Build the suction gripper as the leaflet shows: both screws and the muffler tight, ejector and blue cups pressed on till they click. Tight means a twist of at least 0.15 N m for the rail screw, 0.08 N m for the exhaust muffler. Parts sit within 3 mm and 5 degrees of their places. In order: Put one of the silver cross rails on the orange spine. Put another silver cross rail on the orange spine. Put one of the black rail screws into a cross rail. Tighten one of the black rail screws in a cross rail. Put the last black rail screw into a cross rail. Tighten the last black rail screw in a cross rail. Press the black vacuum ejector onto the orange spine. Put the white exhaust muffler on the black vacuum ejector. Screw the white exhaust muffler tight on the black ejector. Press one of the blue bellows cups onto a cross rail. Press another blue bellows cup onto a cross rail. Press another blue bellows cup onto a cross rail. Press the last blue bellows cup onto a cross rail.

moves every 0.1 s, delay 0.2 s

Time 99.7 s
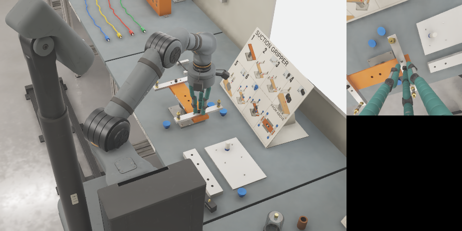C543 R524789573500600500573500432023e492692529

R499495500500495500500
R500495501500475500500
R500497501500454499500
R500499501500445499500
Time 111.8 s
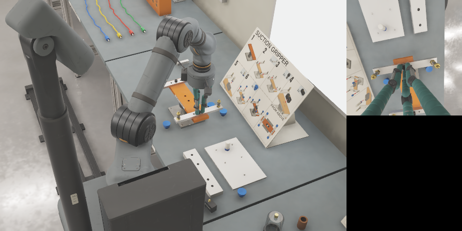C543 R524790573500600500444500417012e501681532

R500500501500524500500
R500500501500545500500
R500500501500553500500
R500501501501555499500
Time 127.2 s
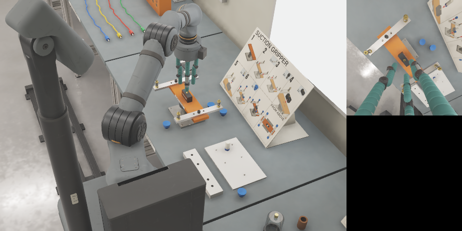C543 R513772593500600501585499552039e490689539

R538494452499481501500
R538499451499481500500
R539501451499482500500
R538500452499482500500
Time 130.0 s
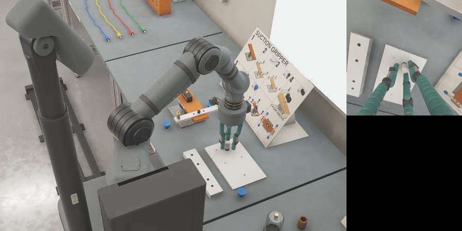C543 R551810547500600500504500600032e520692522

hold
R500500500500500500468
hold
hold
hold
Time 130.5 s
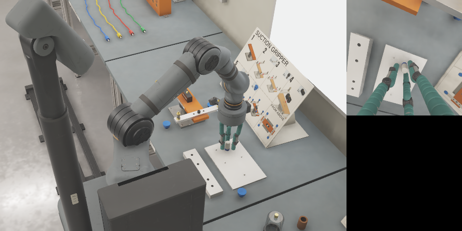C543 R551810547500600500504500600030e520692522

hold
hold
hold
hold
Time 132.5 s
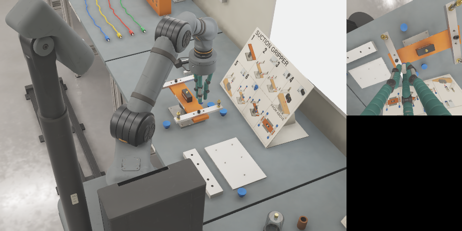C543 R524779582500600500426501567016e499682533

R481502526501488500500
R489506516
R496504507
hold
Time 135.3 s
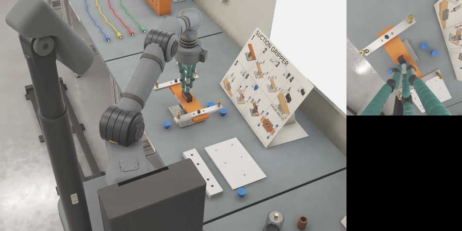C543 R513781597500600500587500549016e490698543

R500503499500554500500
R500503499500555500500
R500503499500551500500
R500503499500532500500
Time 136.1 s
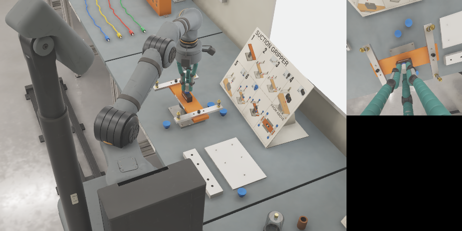C543 R513781597500600500577500436016e489703543

hold
hold
hold
R500499500500487500500
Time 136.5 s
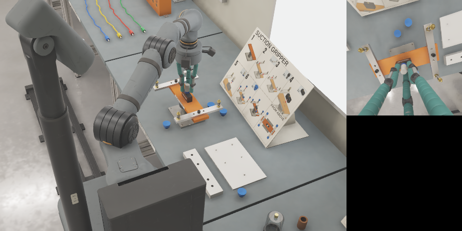C543 R513782596500600500577500436026e489704543

R500498500500464500500
R500497500500448500500
R500498500500443500500
R500500500500443500500
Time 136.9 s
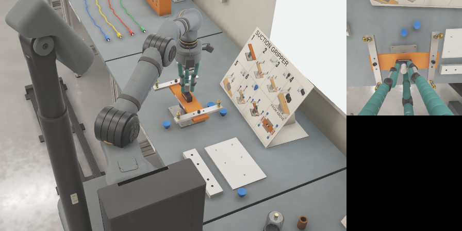C543 R513781596500600500595500468026e489702543

R500500500500442500500
R500500500500442500500
R500500500500443500500
R500500500500443500500
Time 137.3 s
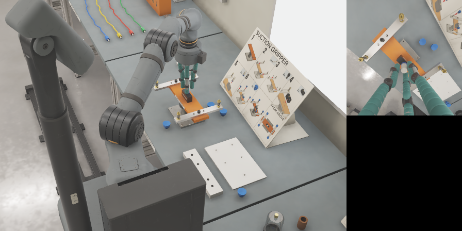C543 R513781596500600500585500552026e490697543

R501499501500443500500
R500499500500443501500
R500500500500443501500
R500500500500442500500
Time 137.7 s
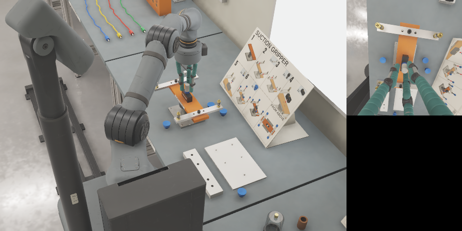C543 R513781596501600500514500599026e491694543

R500500500500443500500
R500500500500443500500
R501500500500443500500
R500500500500443500500
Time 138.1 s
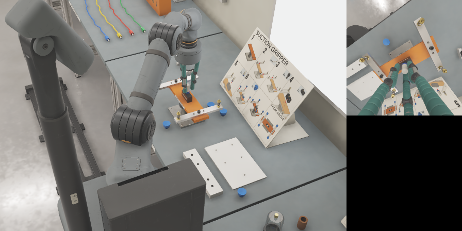C543 R513781596500600500433500574026e493691543

R499500500499443500500
R500500500499443500500
R500501500500443501500
R500500500500443501500
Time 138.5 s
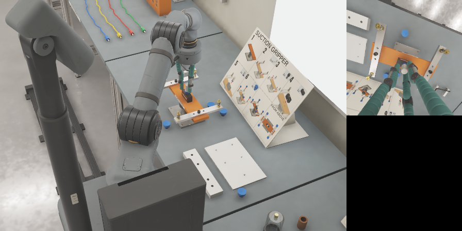C543 R513781596501600500400501495026e495690542

R500500500500443500500
R500500500500443500500
R500500500500442500500
R500500500500442500500
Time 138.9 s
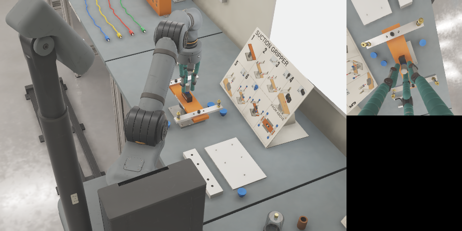C543 R513781596500600500440500420026e498689542

R500500500500442500500
R500500500500443500500
R500500500500443500500
R500500500500456500474
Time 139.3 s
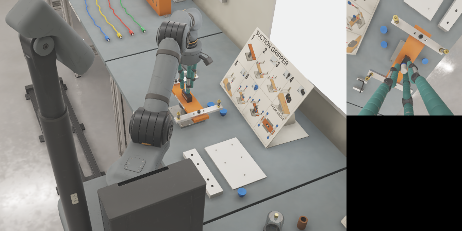C543 R513781596500600500524500403026e500689542

R500500500500479500500
R500500500500495500500
R500500500
hold
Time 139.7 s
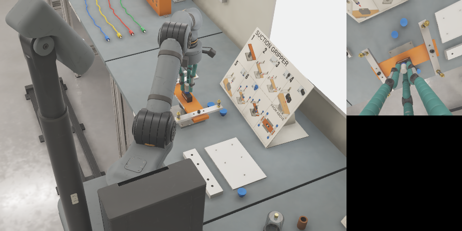C543 R513781596500600500569500427019e501690541

hold
hold
hold
hold
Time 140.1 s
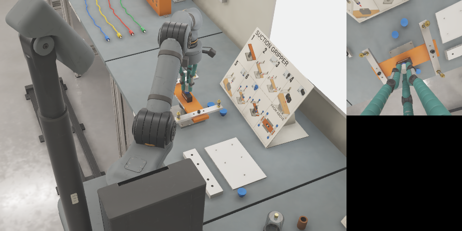C543 R513781597500600500568500427016e501690541

hold
R500501499500525500500
R500502499500549500500
R500503499500558500500
R500503499500558500500
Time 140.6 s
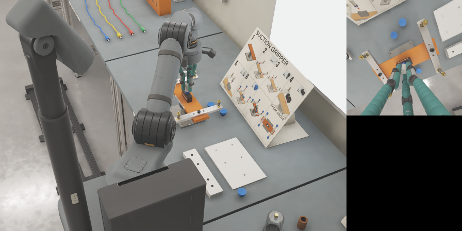C543 R513781597500600500557500418016e500690541

R500503499500558500500
R500503499500558500500
R500503499500558501500
R500503499500557501500
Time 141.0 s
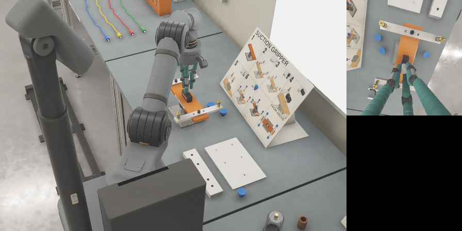C543 R513781597500600500473500404016e499689542

R500503499500557500500
R500503499500558500500
R500503499500558501500
R500503499500558501500
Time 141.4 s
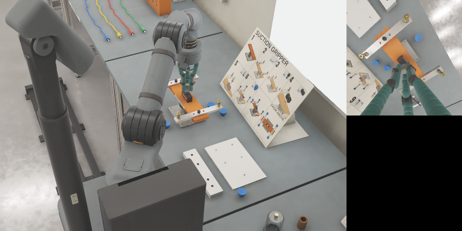C543 R513781597500600500409500459016e497690542

R500503499500558500500
R499503499500558500500
R499503499500558500500e492506500
R500503499500558500500
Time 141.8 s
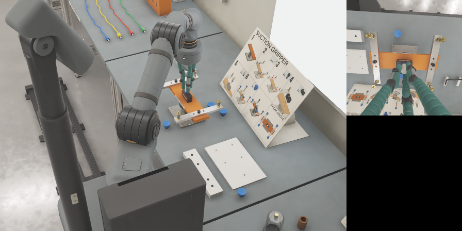C543 R513781597500600500410500544016e495691543

R499503499500558500500
R500503499500558500500
R499503500500558500500
R499503500500558500500
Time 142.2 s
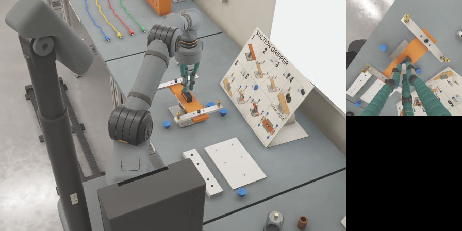C543 R513781597500600500477500597016e493693543

R499503500501557500500
R499503500500557500500
R499503500500558500500
R499503500500558500500
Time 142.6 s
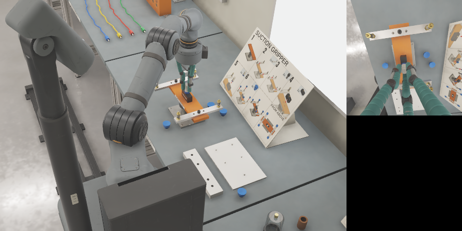C543 R513781597500600500560500580016e491696543

R499503500500558500500
R499503500500558500500
R499503500500558500500
R499503500500553500500
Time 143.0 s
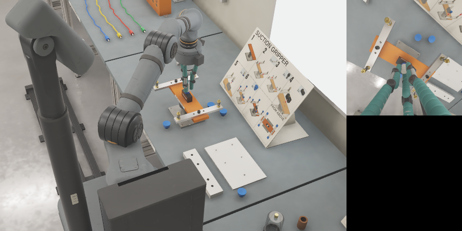C543 R513781597500600500600500505016e490699543

R499503500500533500500
hold
hold
R499503500500500500500
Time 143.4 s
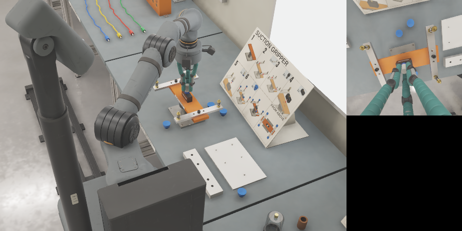C543 R513781597500600500578500438016e489703543

R499503500500500500510
hold
hold
hold
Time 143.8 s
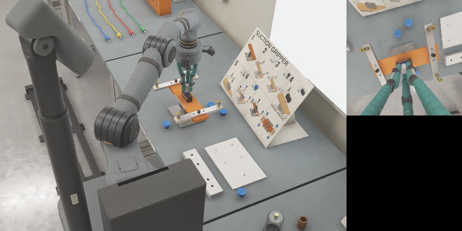C543 R513781597500600500577500437018e489703543

R501499500500496500500
R501498500500476500500e501498500
R501498500500454500500
R500498500500444500500
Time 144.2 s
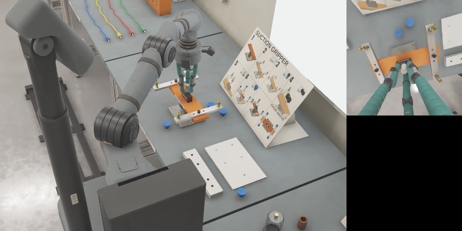C543 R513782597500600500582500443026e489703543

R500498500500443500500
R500500500500443500500
R500500500500443500500
R500500500500442500500
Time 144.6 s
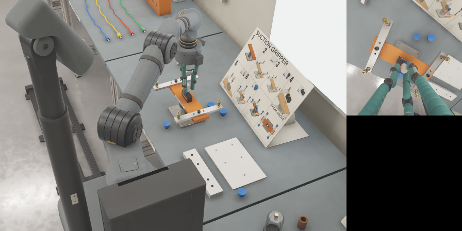C543 R513781596500600500597500522026e489699543

R500500501500442500500
R500500500500442500500
R500500500500443500500
R500500500500443500500
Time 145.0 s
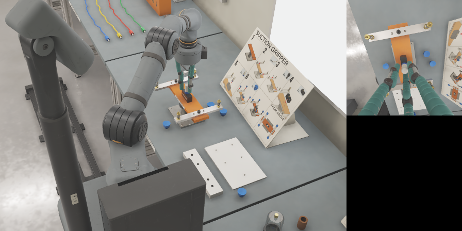C543 R513781597500600500544500590026e491696543

R500500500500443501500
R501499500500443501500
R501500500500443500500
R500500500500442500500
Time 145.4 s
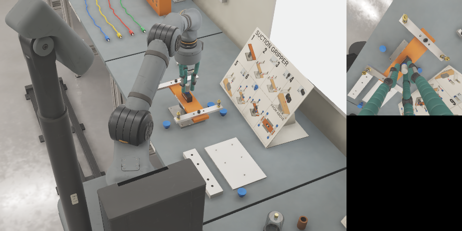C543 R513781597500600500460500592026e493693543

R499500500500442500500
R500500500500443500500
R500500500500443500500
R500500500500443500500
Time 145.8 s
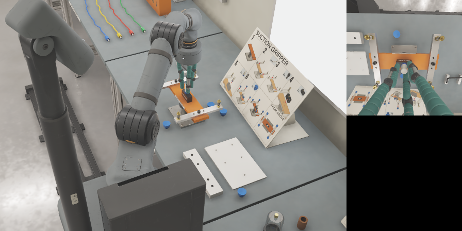C543 R513781597500600500404500527026e495691543

R500500500499443500500
R500500500499443500500
R500500500500443500500
R500500500500443500500
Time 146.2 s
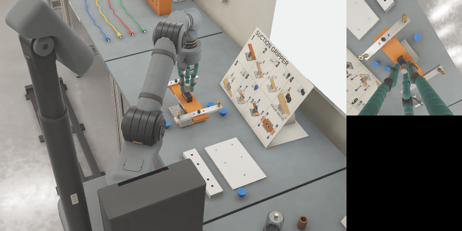C543 R513781597500600500418500443026e497690542

R500500500500442500500
R500500500500443500500
R500500500500443500500
R500500500500443500500
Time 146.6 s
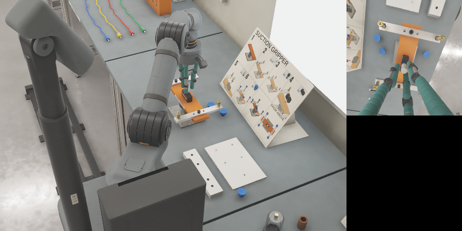C543 R513781597500600500492500400026e499690542

R500500500500446500474
R500500500500468500500
R500500500500489500500
hold
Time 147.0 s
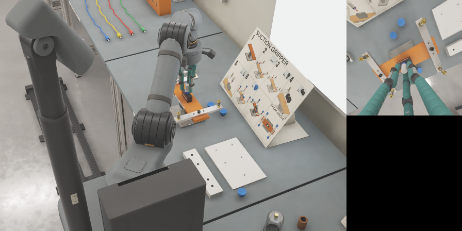C543 R513781597500600500566500425022e501690541

hold
hold
hold
hold
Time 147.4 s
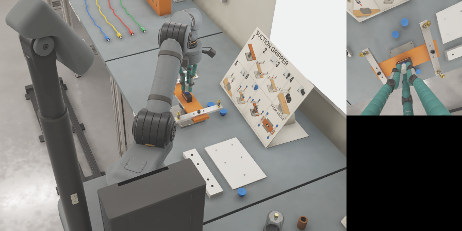C543 R513781597500600500569500428017e501690541

R500501500500525500500
R500503500500550500500
R500503500500557500500
R500503500500557500500
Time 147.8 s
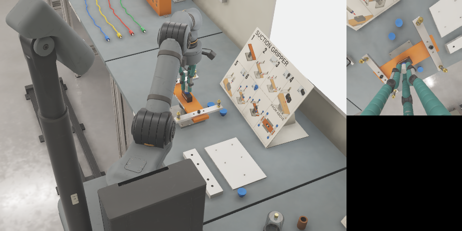C543 R513781597500600500547500412016e500690541

R500503500500558500500
R500503500500558501500
R500503500500558501500
R499503500500557500500
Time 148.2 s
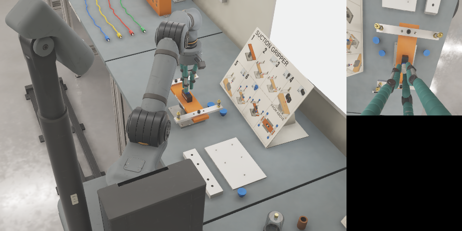C543 R513781597500600500462500407016e499690542

R499503500500556500500
R499503500500557501500
R500503500500557501500
R499503500500558501500
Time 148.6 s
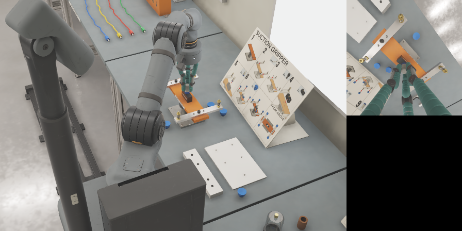C543 R513781597500600500405500469016e497690543

R499503500500557500500
R499503500500557500500
R499503500501558500500
R499503500501557500500
